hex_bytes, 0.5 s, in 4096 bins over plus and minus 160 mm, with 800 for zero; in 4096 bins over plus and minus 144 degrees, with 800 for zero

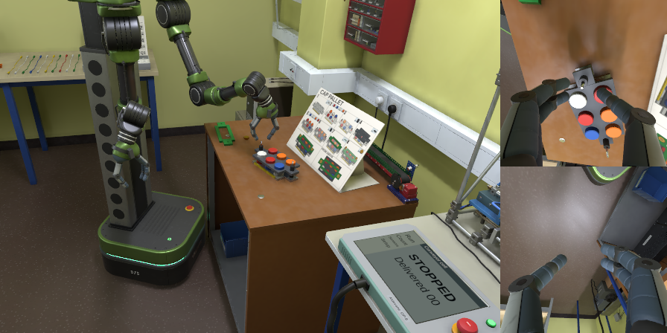R -377 751 1166, 15 99 -4, 74 -9 67, 50, tips 0 -34 146, 12 33 146, -12 33 146. L 81 722 1498, -10 100 -2, 97 10 20, 39, tips 0 28 145, 12 -28 146, -12 -28 146. Base. Camera 826, 2 50 86, 100 -4 0

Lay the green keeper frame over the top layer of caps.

8008008008008008009A98008008008008008008008008008987AC7C580080080096680088881080078B7FF80078E80E800800800
